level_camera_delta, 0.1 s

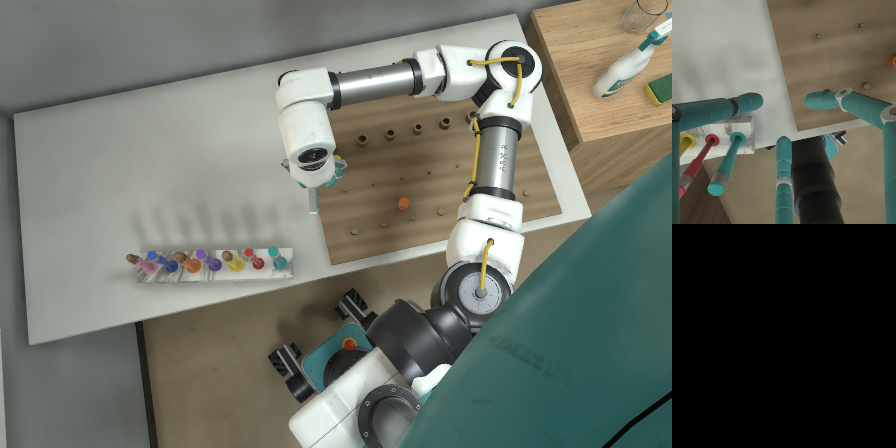R -43 1000 338, 1 100 2, 86 0 -51, 45, tips 0 -29 200, 25 14 199, -25 14 200. Base. Camera 1212, 0 97 26, 100 0 0

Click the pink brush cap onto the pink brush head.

R543501547500502500499t500500500i500501501m500501500 B500500500
